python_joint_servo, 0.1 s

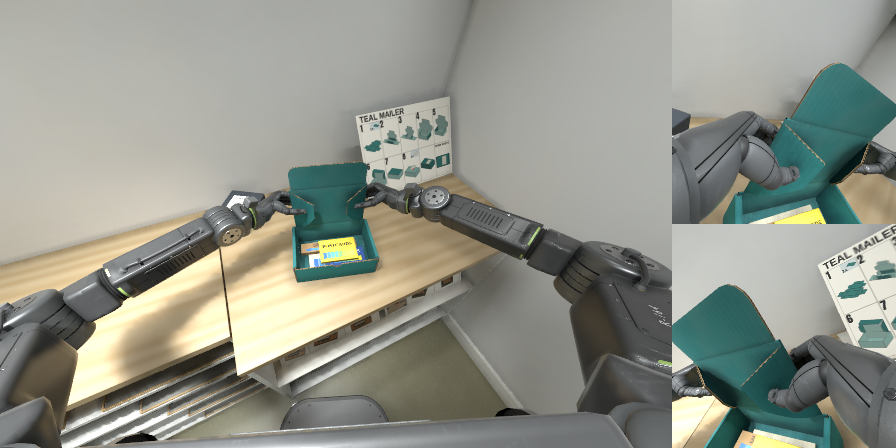R joints 62 49 -78 88 136 -18 8, 594 -87 1022, -9 92 -38, 100 10 0, 19, tips 12 23 105, 18 54 105, 3 54 105, -11 54 102, -23 53 93. L joints 50 48 -66 101 56 -16 85, 580 65 1025, 8 -92 -38, -100 -9 0, 19, tips 11 -22 104, 18 -53 105, 4 -53 105, -11 -53 102, -24 -52 93. Torso joints 777. Base. Head -3 48. Camera 133 -4 1445, 67 -3 -75, -5 -100 0
right.servo_j([1.087, 0.848, -1.367, 1.538, 2.380, -0.317, 0.132])
right.gripper.move(0.019)
right.move_thumb(0.012, 0.023, 0.105)
right.move_index(0.018, 0.054, 0.105)
right.move_middle(0.003, 0.054, 0.105)
right.move_ring(-0.011, 0.054, 0.102)
right.move_little(-0.023, 0.053, 0.093)
left.servo_j([0.880, 0.842, -1.148, 1.767, 0.976, -0.272, 1.475])
left.gripper.move(0.019)
left.move_thumb(0.011, -0.022, 0.104)
left.move_index(0.018, -0.053, 0.105)
left.move_middle(0.004, -0.053, 0.105)
left.move_ring(-0.011, -0.053, 0.102)
left.move_little(-0.024, -0.052, 0.093)
torso.move(0.777)
base.move(0.000, 0.000, 0.000)
head.move(-0.052, 0.837)

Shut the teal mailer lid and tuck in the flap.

right.servo_j([1.053, 0.883, -1.321, 1.539, 2.398, -0.357, 0.098])
right.gripper.move(0.026)
right.move_thumb(0.012, 0.018, 0.105)
right.move_index(0.018, 0.061, 0.105)
right.move_middle(0.003, 0.061, 0.105)
right.move_ring(-0.011, 0.060, 0.102)
right.move_little(-0.023, 0.059, 0.092)
left.servo_j([0.905, 0.907, -1.193, 1.788, 1.052, -0.227, 1.432])
left.gripper.move(0.027)
left.move_thumb(0.011, -0.016, 0.104)
left.move_index(0.018, -0.061, 0.105)
left.move_middle(0.004, -0.061, 0.105)
left.move_ring(-0.011, -0.061, 0.102)
left.move_little(-0.025, -0.059, 0.093)
head.move(-0.055, 0.837)
